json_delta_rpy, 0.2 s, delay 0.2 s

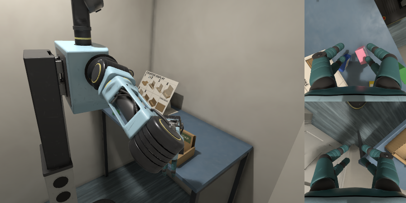R 289 -316 896, 5 -5 -100, 70 71 0, 28, tips 19 -22 131, 19 22 131, -19 22 131, -19 -22 131. L 446 291 923, 8 -35 -93, -88 42 -24, 50, tips 19 34 131, 19 -33 131, -19 -33 131, -19 34 131. Base. Camera -121 -760 1457, 51 76 -39, 84 -54 6

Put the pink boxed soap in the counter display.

{"left": {"position": {"x": 0.0, "y": 3.0, "z": -4.6}, "rotation": {"roll": -1.1, "pitch": -0.3, "yaw": 3.3}}}
